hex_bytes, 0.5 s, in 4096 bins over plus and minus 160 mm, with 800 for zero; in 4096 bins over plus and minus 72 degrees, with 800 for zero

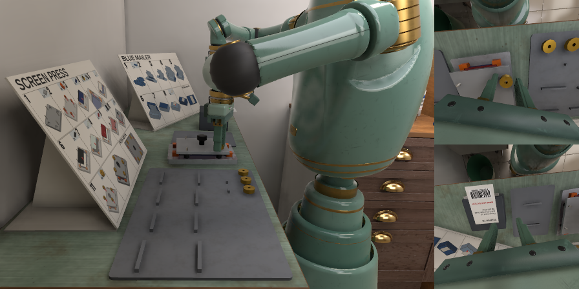R 8 171 1177, 0 100 0, 19 0 -98, 40. L 20 278 853, 0 100 0, -24 0 -97, 36. Base. Camera 334, 2 31 95, 100 -5 0

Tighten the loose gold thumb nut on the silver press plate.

800800800800800800A2B7F780A8077FB7FF339AB9800800800
